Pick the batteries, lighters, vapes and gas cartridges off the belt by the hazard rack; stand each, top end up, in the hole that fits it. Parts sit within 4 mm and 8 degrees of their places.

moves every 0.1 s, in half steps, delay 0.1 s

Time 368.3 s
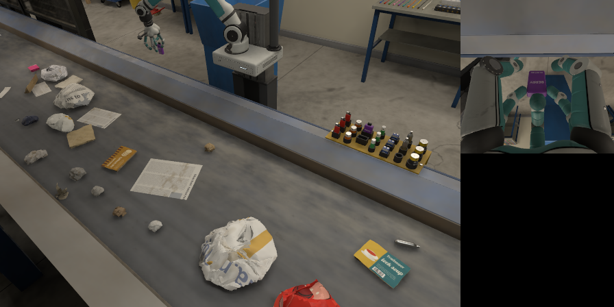C542 R365721771512598515506484599049t500449647i548485646m516521647r513483593l473491648e446616737

hold
B500501500
B500503500
B500507500
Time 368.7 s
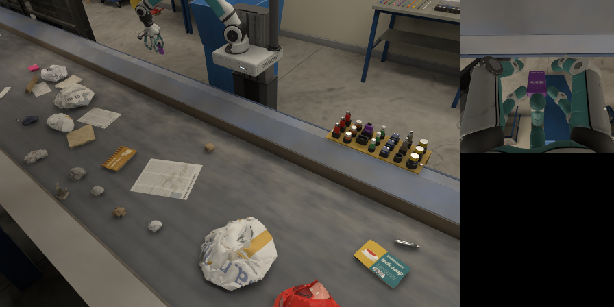C542 R365721771512598515506484599049t500449647i548485646m516521647r513483593l473491648e446616737

B500511500
B500515500
B500518500
B500521499
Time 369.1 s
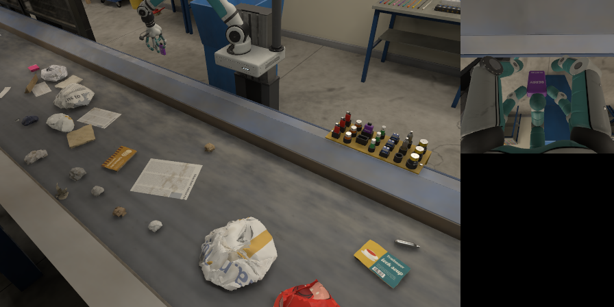C542 R369721768512598515506484599049t500449647i548485646m516521647r513483593l473491648e450616734

B500525499
B500528500
B500532500
R503498499 B500535500
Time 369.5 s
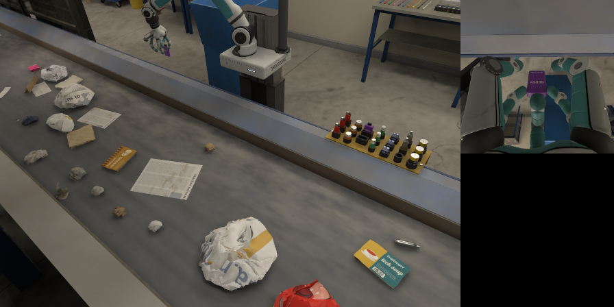C542 R378721761512598515506484599049t500449647i548485646m516521647r513483593l473491648e458616728

B500539499
B500542499
B500545500
B500547500
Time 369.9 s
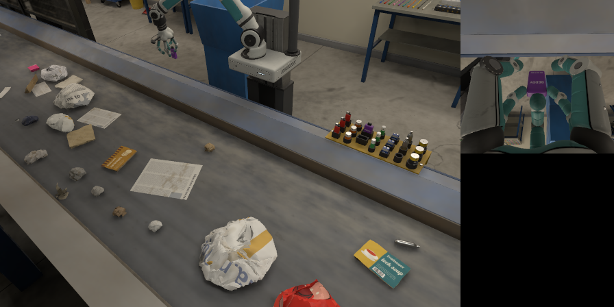C542 R389721752512598515506484599049t500449647i548485646m516521647r513483593l473491648e471616717

B500550499
B500553499
B500556500
B500558500
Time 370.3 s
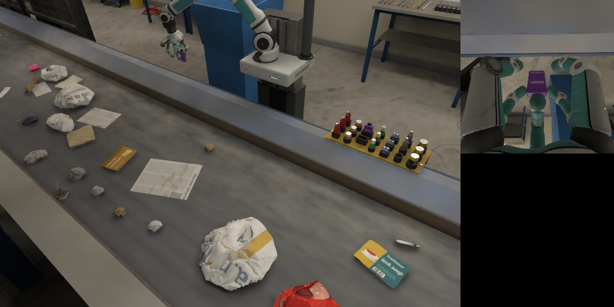C542 R406721738512598515507484599049t500449647i548485646m516521647r513483593l473491648e487616704

B500560499
B500563499
B500565499
B500567499
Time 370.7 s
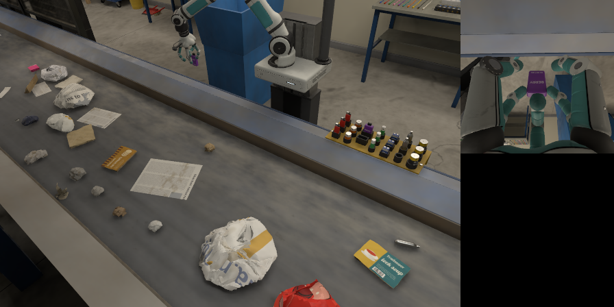C542 R426721721512598515507484599049t500449647i548485646m516521647r513483593l473491648e507616687

B500568499
B500570499
B500571499
B500573499
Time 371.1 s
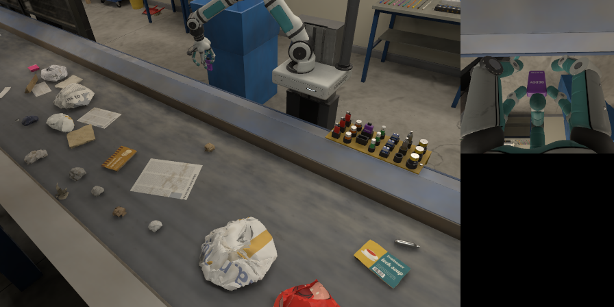C542 R452721700512598515507484599049t500449647i548485646m516521647r513483593l473491648e530616668

B500574500
B500574500
B500575499
B500576499
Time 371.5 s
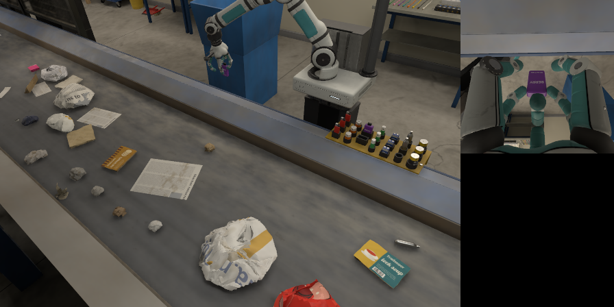C542 R477721680512598515507484598049t500449647i548485646m516521647r513483593l473491648e554616648

B500576499
B500576499
B500577499
B500577499
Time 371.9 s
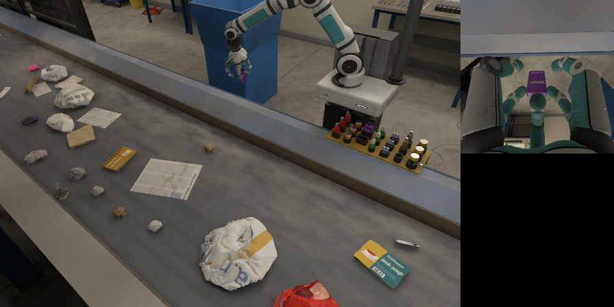C542 R502721659513598515507484598049t500449647i548485646m516521647r513483593l473491648e580616626

B500576499
B500576499
B500575499
B500574499
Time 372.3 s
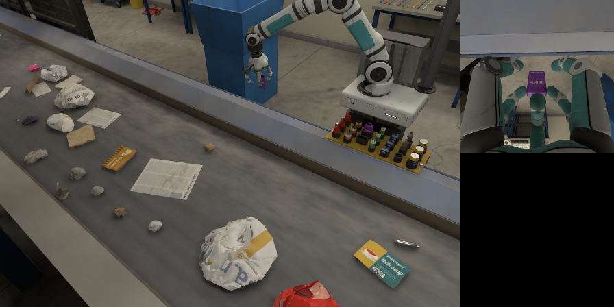C542 R528721638513598515508484598049t500449647i548485646m516521647r513483593l473491648e605616605

B500573499
B500572499
B500570500
B500569500
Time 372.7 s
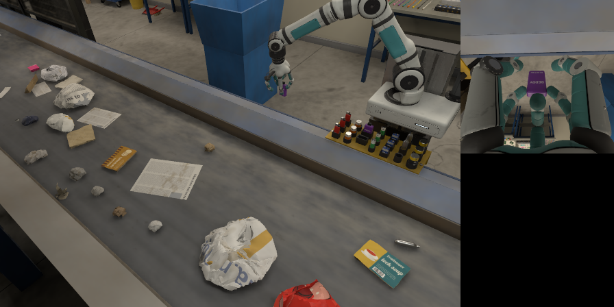C542 R549721620513598515508484598049t500449647i548485646m516521647r513483593l473491648e629616584

B500567499
B500566499
B500564499
B500561499
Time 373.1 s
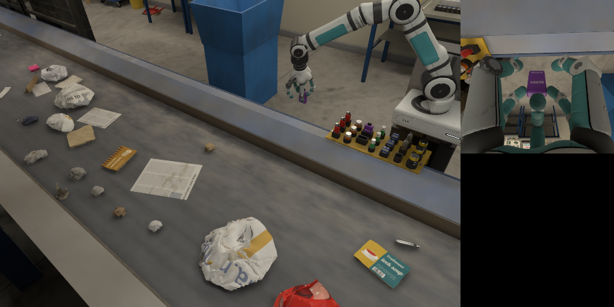C542 R574721599513598515508484598049t500449647i548485646m516521647r513483593l473491648e652616565

B500559499
B500557500
B500554500
B500551499
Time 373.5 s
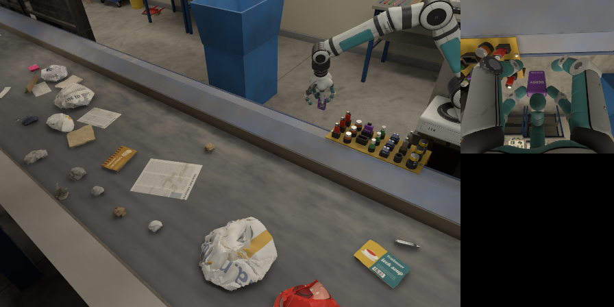C542 R593721582513598515508484598049t500449647i548485646m516521647r513483593l473491648e672616548

B500549499
B500546500
B500543500
B500539499
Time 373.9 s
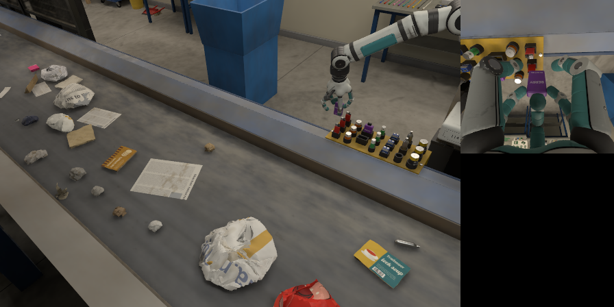C542 R609721569513598515509484598049t500449647i548485646m516521647r513483593l473491648e688616534

B500536499
B500533500
B500530500
B500527500
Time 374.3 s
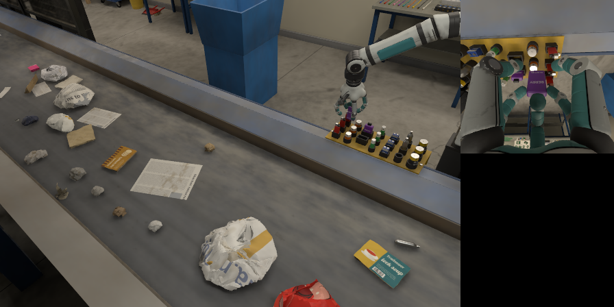C542 R621721559513598515509484598049t500449647i548485646m516521647r513483593l473491648e700616524

B500523500
B500519500
B500516499
B500512499
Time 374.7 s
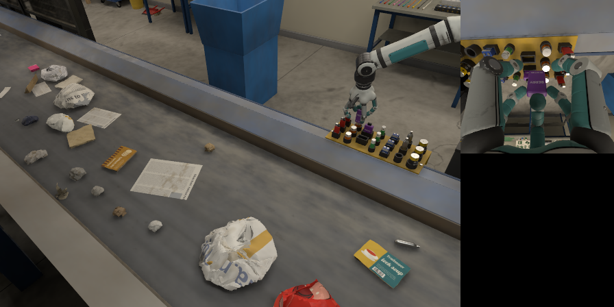C542 R628721553513598515509484598049t500449647i548485646m516521647r513483593l473491648e708616517

B500508500
B500505500
hold
hold
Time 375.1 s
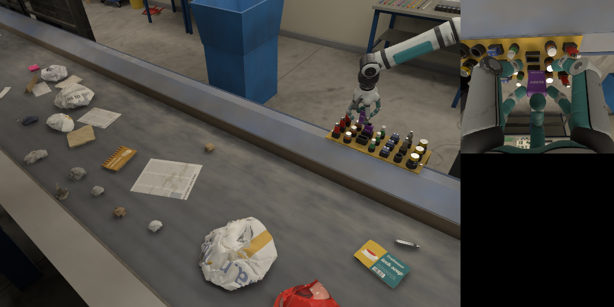C542 R631721551513598515509484598049t500449647i548485646m516521647r513483593l473491648e711616515

hold
R508514497
R512532492501498498500
R516546490501496498500
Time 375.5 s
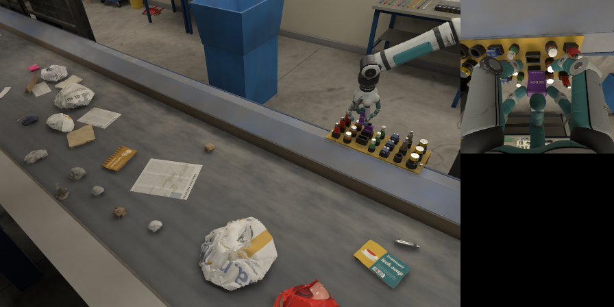C542 R631722551513598515509484598049t500449647i548485646m516521647r513483593l473491648e711616515

R513552491
R511548494500498500500
R506538496
R505528498
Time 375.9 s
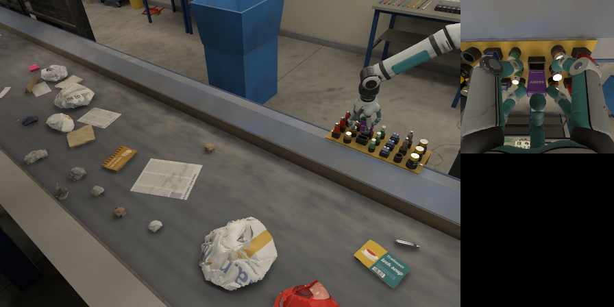C542 R633734549514598515507484598049t500449647i548485646m516521647r513483593l473491648e708618515

R503518497
hold
hold
hold
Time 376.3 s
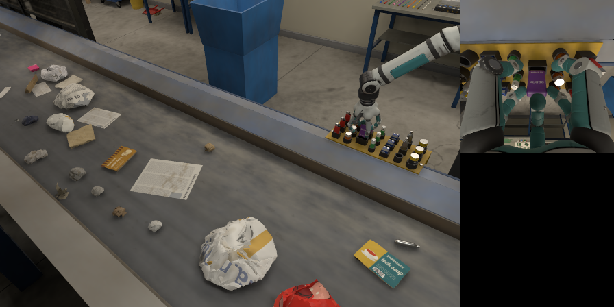C542 R634737549514598515506484598049t500449647i548485646m516521647r513483593l473491648e706619515

hold
hold
hold
hold
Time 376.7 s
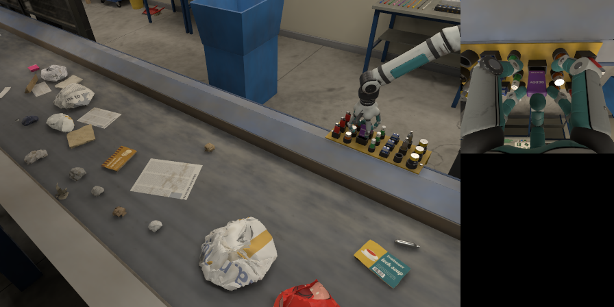C542 R634737549513598515507484598049t500449647i548485646m516521647r513483593l473491648e706619515

R502504501502500501500
R500508500
R500508500
R502504501
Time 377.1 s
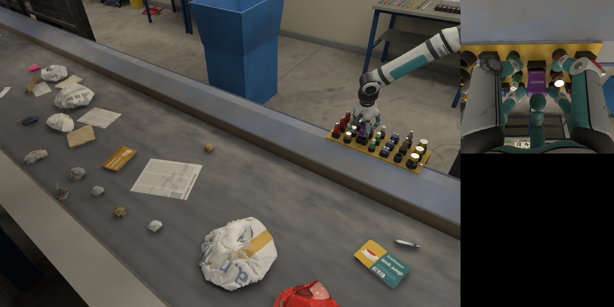C542 R633739549513598516507483598049t500449647i548485646m516521647r513483593l473491648e706619515

R503506499
R503510499
R503518499
R503522499
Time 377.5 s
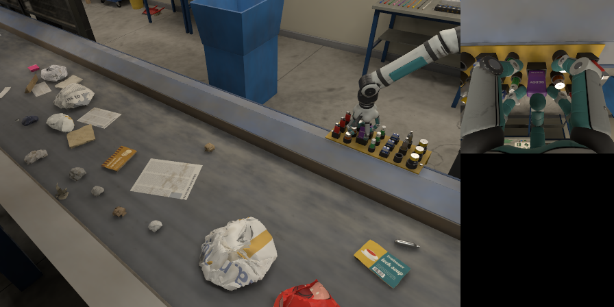C542 R633741549513598516507483598049t500449647i548485646m516521647r513483593l473491648e705620516

R503524499
R503522499
R502516501
R502508501
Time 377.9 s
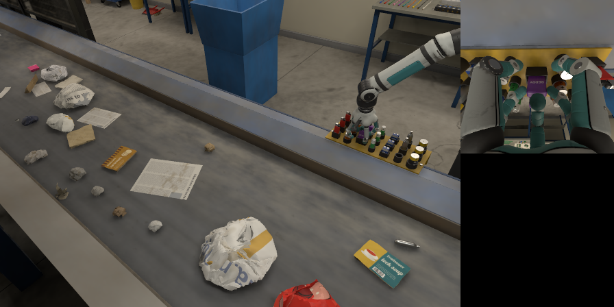C542 R633746549513598516507483598049t500449647i548485646m516521647r513483593l473491648e702622516

R503502499
R503500499
hold
hold
